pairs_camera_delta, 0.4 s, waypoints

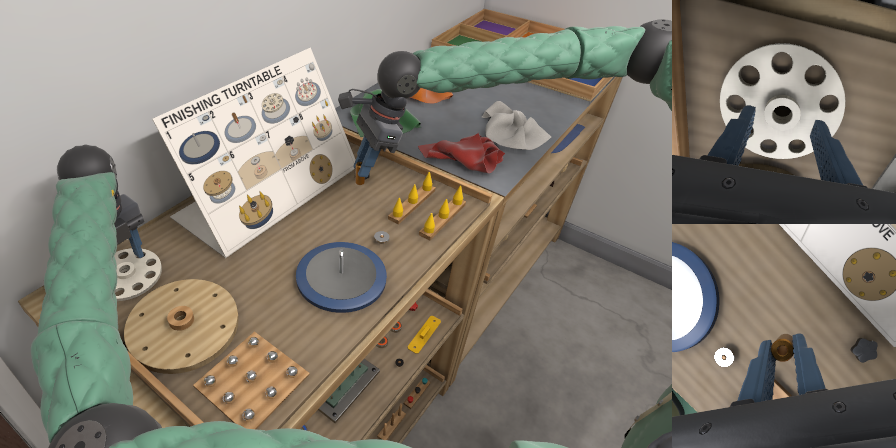R 55 -119 1080, -32 77 55, -29 -64 71, 19. L -409 69 983, 0 75 66, 65 -50 57, 56. Camera 761, 0 -74 -67

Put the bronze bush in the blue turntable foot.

R: position x=-20 y=+53 z=-86 rotation rx=-0.2 ry=-0.2 rz=-0.1 grip=-19 | L: position x=-1 y=-1 z=-1 rotation rx=+0.1 ry=+0.0 rz=+0.0
